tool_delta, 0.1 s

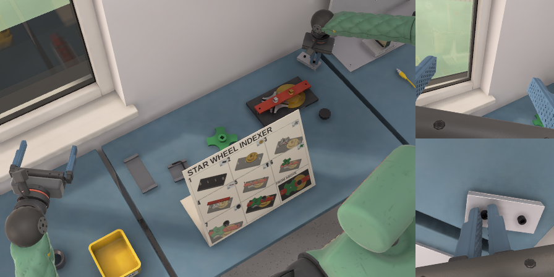R 395 1619 1402, 0 100 0, -95 0 31, 9. L -395 1110 689, 6 7 100, 99 10 -7, 110. Base. Camera 1647, -1 84 54, 100 1 0

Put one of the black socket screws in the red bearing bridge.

R500500497500500500492 L500500500500500500500 B500500500
